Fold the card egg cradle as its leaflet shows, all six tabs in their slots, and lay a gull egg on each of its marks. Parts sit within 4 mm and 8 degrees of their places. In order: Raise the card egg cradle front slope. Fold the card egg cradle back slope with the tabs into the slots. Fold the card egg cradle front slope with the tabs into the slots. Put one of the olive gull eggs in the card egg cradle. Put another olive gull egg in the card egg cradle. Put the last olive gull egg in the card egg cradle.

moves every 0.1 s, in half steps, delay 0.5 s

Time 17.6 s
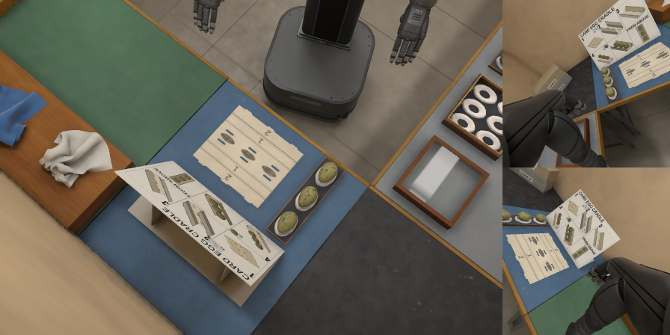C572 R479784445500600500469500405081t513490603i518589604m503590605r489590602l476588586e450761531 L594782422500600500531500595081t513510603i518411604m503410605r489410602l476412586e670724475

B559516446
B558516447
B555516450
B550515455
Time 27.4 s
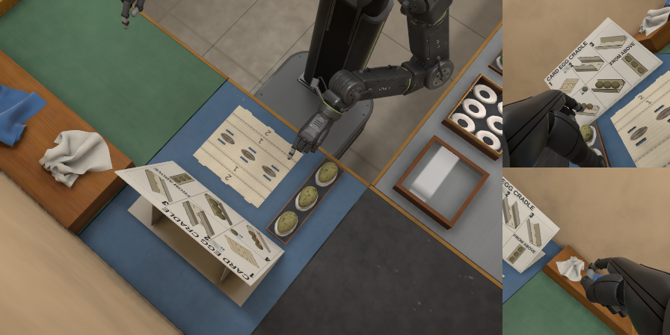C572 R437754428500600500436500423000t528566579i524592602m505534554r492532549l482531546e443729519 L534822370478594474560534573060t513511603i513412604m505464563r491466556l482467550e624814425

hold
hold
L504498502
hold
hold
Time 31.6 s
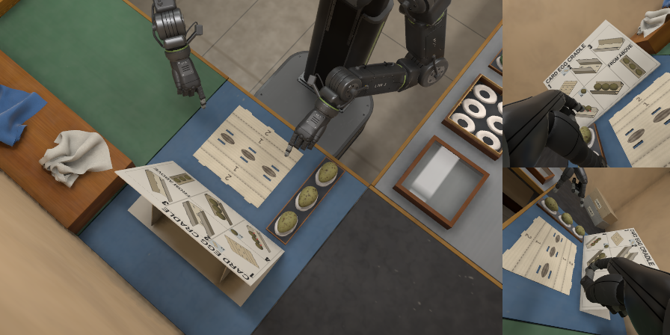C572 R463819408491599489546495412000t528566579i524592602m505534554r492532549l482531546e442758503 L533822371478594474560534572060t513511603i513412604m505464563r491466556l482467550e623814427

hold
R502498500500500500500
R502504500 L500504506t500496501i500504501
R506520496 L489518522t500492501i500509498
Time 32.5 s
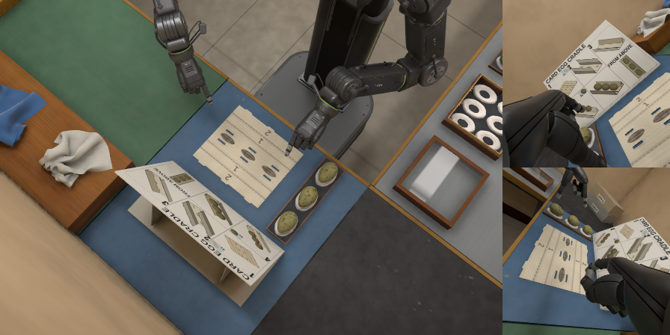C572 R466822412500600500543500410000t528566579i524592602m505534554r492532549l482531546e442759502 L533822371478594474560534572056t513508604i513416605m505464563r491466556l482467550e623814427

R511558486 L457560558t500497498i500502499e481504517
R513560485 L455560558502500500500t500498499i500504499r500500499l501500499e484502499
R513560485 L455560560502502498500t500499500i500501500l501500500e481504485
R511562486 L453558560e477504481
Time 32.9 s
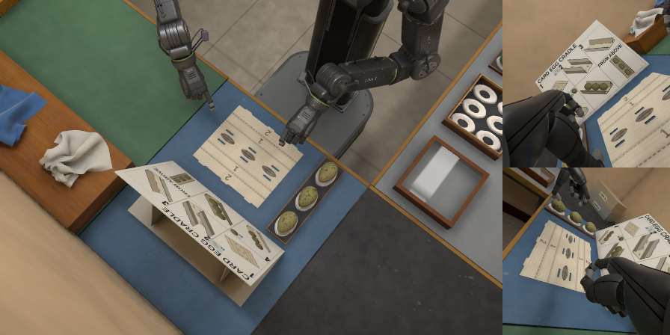C572 R467831410500600500543500410000t528566579i524592602m505534554r492532549l482531546e443762499 L527830379479594475560533573031t513491593i513431592m505464563r491466556l482467550e618817435

R509560486 L455558560502502498500e475506481
R509560486 L459552556e475506481
R509558486 L474538541e481504485
R509554488 L487520523e488502489
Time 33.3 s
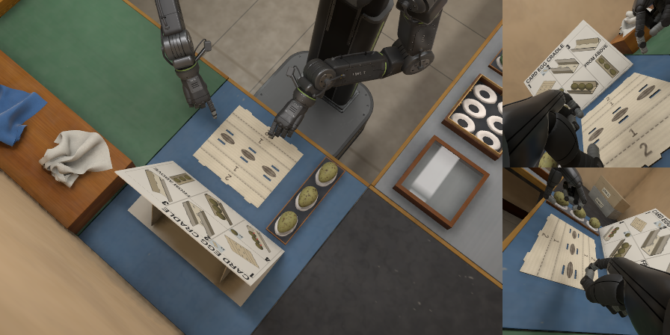C572 R469840408500600500543500410000t528566579i524592602m505534554r492532549l482531546e445767495 L520840388480595475560532573027t513488590i513434591m505464563r491466555l482467550e615817437

R506536492 Le496500494
hold
hold
hold
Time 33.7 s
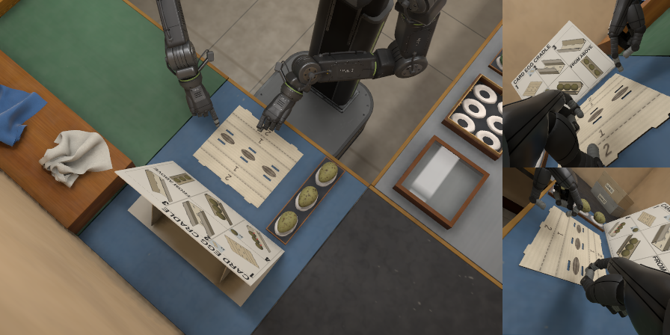C572 R470849405500600500543500410000t528566579i524592602m505534554r492532549l482531546e447772491 L513848396480595476561531573027t513488591i513433592m505464563r491466555l482467550e611818434

hold
hold
hold
hold
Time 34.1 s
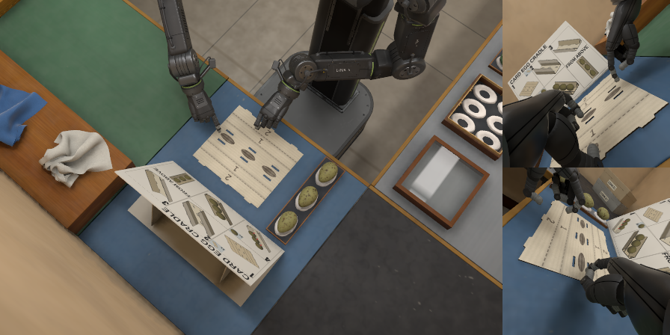C572 R471854404500600500543500410000t528566579i524592602m505534554r492532549l482531546e449774489 L512849398480595476561531573027t513488591i513433592m505464563r491466555l482467550e611818434

R504498502
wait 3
R502502502 L500506500
R504506502 L500514500
R504510504 L498520500
R506512502 L500522500
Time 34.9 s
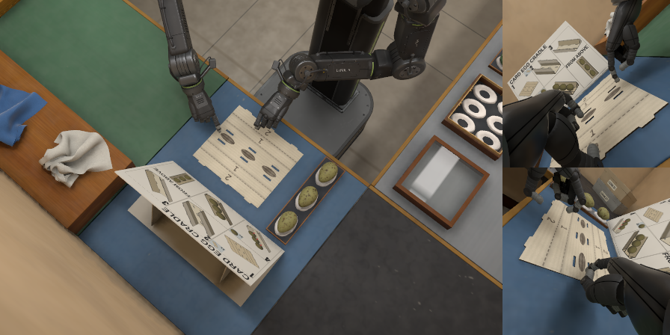C572 R471854404500600500543500410000t528566579i524592602m505534554r492532549l482531546e449775489 L512849398480595476561531573027t513488591i513433592m505464563r491466555l482467550e611818434

R504510502 L500524498
R504510502 L500524498
R504508502 L500520498
R504506502 L500516498
R504504500 L500514500
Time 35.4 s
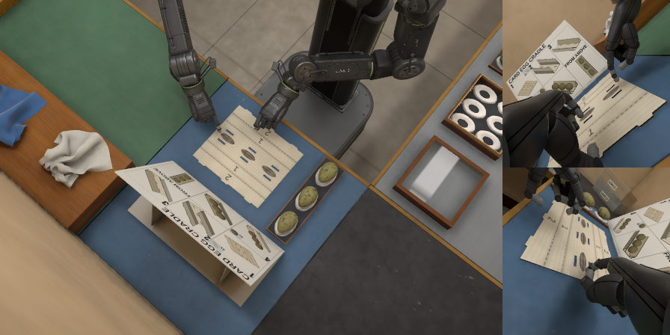C572 R471855405500600500543500410000t528566579i524592602m505534554r492532549l482531546e449775489 L512851398480595476561531573027t513488591i513433592m505464563r491466555l482467550e611818434

L502512500
hold
hold
Ri500499501
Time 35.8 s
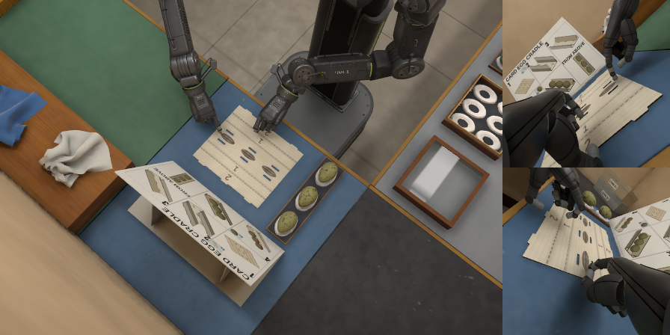C572 R471857405500600500543500410000t528566579i524592602m505534554r492532549l482531546e450776489 L512855397480595476561531573027t513488591i513433592m505464563r491466555l482467550e610818434

hold
Ri500500501
hold
Ri500501500 L500500500
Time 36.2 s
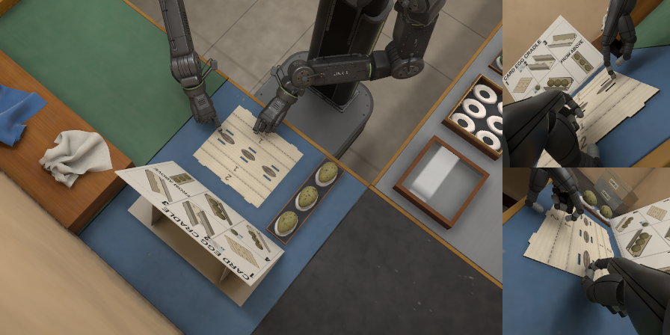C572 R471857405500600500543500410000t528566579i524592602m505534554r492532549l482531546e450776488 L512857397480595476561531573027t513488591i513433592m505464563r491466555l482467550e610818434

R502500502 L500502500e499500488
R502502502i500501499 L500504500e497500482
R502504502 L500506498e499500482
R502504502
Ri500499500 L500504500
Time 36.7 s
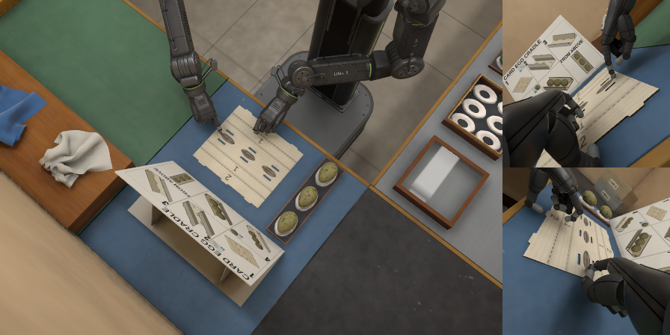C572 R471857405500600500543500410000t528566579i524592603m505534554r492532549l482531546e450776488 L512857397480595476561531573027t513488591i513433592m505464563r491466555l482467550e610818434

hold
hold
hold
R502504500i500498501 L500500500
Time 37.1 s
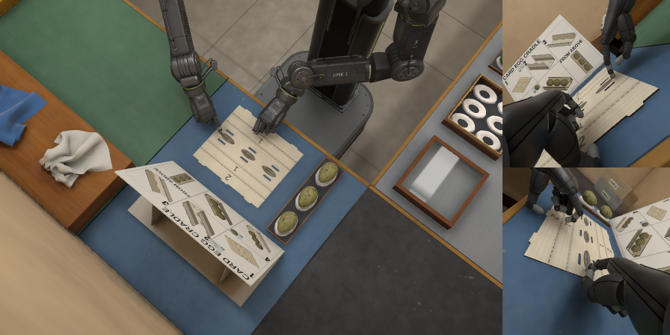C572 R471857405500600500543500410000t528566579i524593602m505534554r492532549l482531546e450777489 L511857397480595476561531573027t513488591i513433592m505464563r491466555l482467550e610818432

L498502500
R502506502 L496504500
R500508504i500498501 Lt501500500
Ri500497501 L496504498
hold
Lt502500500
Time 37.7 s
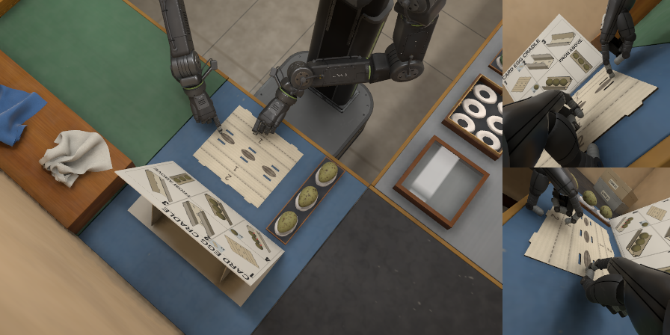C572 R471857405500600499543499410000t528566579i524593602m505534554r492532549l482531546e450777489 L511858397480595476561531573027t512488591i513433592m505464563r491466555l482467550e610818432

Ri500495501
Ri500495502 Lt502500500
L502502500t502500500
Ri500495502
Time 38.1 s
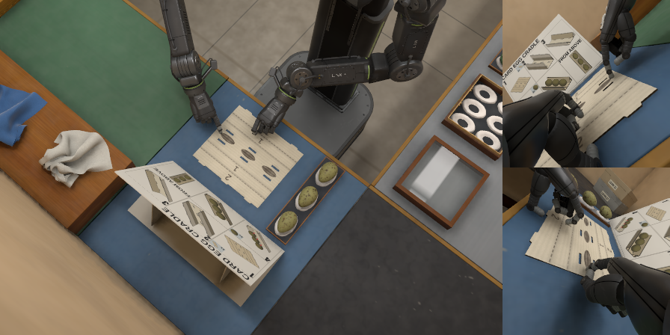C572 R471858405501600499543499410000t528566579i524594601m505534554r492532549l482531546e450777489 L510858397480595476561531573027t512488591i513433592m505464563r491466555l482467550e609818432

Ri500494502 L500502500t502500500
L498502498
Ri500493502 L496502496
L496502496
Ri500493503 L496502496t502501500
L496502496
L496502496e495500488
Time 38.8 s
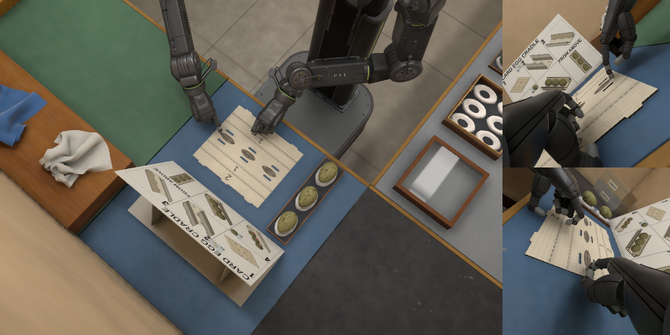C572 R471858405501600499543498410000t528566579i524594601m505534554r492532549l482531546e450777489 L510858397480595476561531573027t513488590i513433592m505464563r491466555l482467550e609818432

Ri499492503 L496502494e495498482
L496502496e497498484
Le496500490
Ri500492503
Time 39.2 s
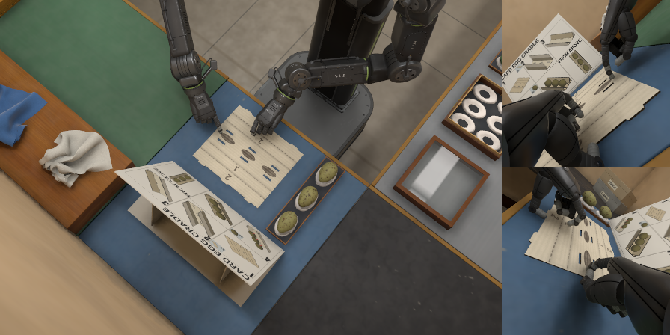C572 R471858405501600499543498410000t528566579i524594601m505534554r492532549l482531546e450777489 L509858396480595476561531573027t514488590i513433592m505464563r491466555l482467550e608818431

Lt501499500
hold
Lt500498500
Ri501493502
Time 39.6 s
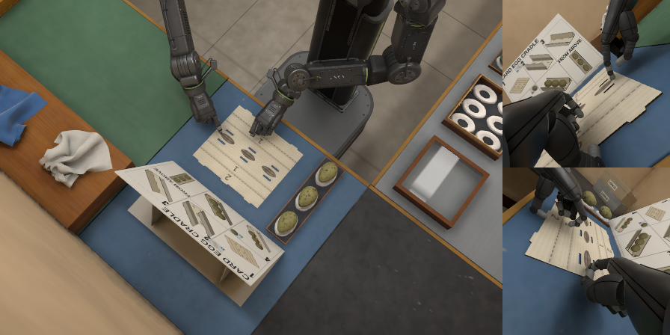C572 R471858405501600499543498410000t528566579i524593602m505534554r492532549l482531546e450777489 L509858396480595476561531573028t514489590i513433592m505464563r491466555l482467550e607818429

L500502498
Ri501492502 L500500498t500498500
Ri500491502 L500498498
L498496498
L498494498t500498500
Ri500490503 L498492500
R502506504504500502500 L498492500
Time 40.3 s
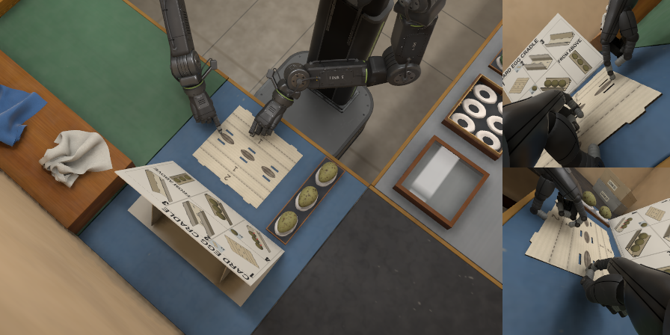C572 R471858405501600499543498410000t528566579i524593602m505534554r492532549l482531546e450777489 L509858396481595476561531573028t514489591i513433592m505464563r491466555l482467550e607818429

Ri500490503 Lt500497499
L498494500
Ri500490503 L500492500t500499500
Lt500501500
